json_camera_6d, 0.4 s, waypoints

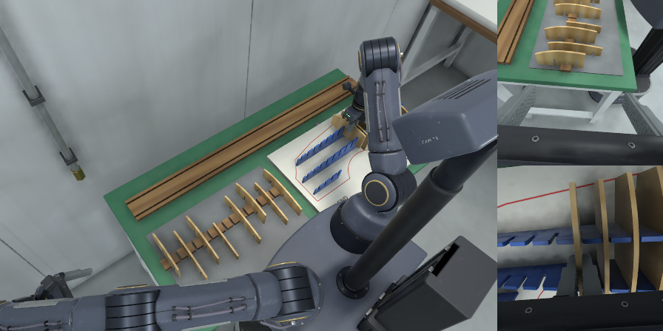R 389 -144 1455, -6 56 83, 79 -48 38, 5. L -375 313 948, 57 -1 82, 61 67 -42, 110. Base. Camera 1191, 5 -56 -83
{"right": {"position": [0.389, -0.144, 1.455], "rotation": [-0.605, -0.681, 0.413, 0.794, -0.477, 0.377], "gripper": 0.005}, "left": {"position": [-0.375, 0.313, 0.948], "rotation": [0.549, -0.739, -0.391, 0.609, 0.674, -0.419], "gripper": 0.110}, "base": [0.000, 0.000, 0.000]}

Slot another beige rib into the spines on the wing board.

{"right": {"position": [0.387, -0.137, 1.464], "rotation": [-0.605, -0.675, 0.423, 0.794, -0.475, 0.379], "gripper": 0.000}, "left": {"position": [-0.375, 0.313, 0.948], "rotation": [0.551, -0.739, -0.388, 0.609, 0.674, -0.418], "gripper": 0.110}, "base": [0.001, 0.000, 0.000]}
